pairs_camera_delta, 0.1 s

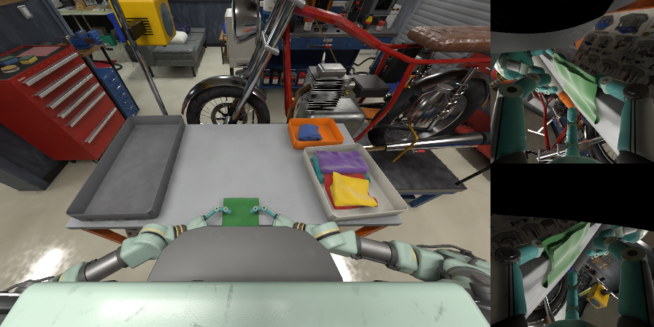R 26 217 575, -84 6 55, -44 -66 -60, 74, tips 0 -45 146, 39 22 146, -39 22 146. L -58 219 575, 82 4 56, -44 68 59, 74, tips 0 45 147, 39 -23 146, -39 -23 146. Base. Head 0 52. Camera 1490, 0 -61 -79

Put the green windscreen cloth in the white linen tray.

R: position x=+1 y=+2 z=+0 grip=-2 thumb thumb_x=+0 thumb_y=+4 thumb_z=+0 index index_x=-3 index_y=-2 index_z=+0 middle middle_x=+3 middle_y=-2 middle_z=+0 | L: position x=-1 y=+1 z=+0 grip=-2 thumb thumb_x=+0 thumb_y=-4 thumb_z=+0 index index_x=-3 index_y=+2 index_z=+0 middle middle_x=+3 middle_y=+2 middle_z=+0 | base forward=+0 left=+0 turn_left=+0.0 | head pan=-0.1 tilt=+0.0
